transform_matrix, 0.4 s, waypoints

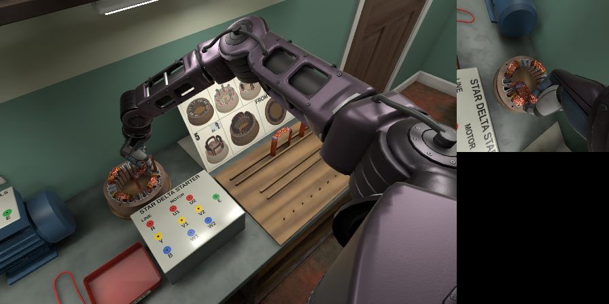R 569 -233 138, -31 -8 -95, 94 14 -32, 2, tips 13 25 105, 14 43 106, 6 37 58, -8 35 51, -18 33 47. Base. Camera 161 58 674, 32 -59 -74, -90 -43 -4
matrix: -0.154 0.937 -0.313 0.569 0.988 0.136 -0.079 -0.233 -0.031 -0.321 -0.947 0.138; gripper: 0.002; thumb: 0.013 0.025 0.105; index: 0.014 0.043 0.106; middle: 0.006 0.037 0.058; ring: -0.008 0.035 0.051; little: -0.018 0.033 0.047
base: 0.000 0.000 0.000

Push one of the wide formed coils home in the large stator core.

matrix: -0.165 0.932 -0.323 0.566 0.985 0.141 -0.097 -0.233 -0.045 -0.335 -0.941 0.135; gripper: 0.000; thumb: 0.013 0.032 0.103; index: 0.015 0.041 0.104; middle: 0.006 0.037 0.059; little: -0.018 0.033 0.048
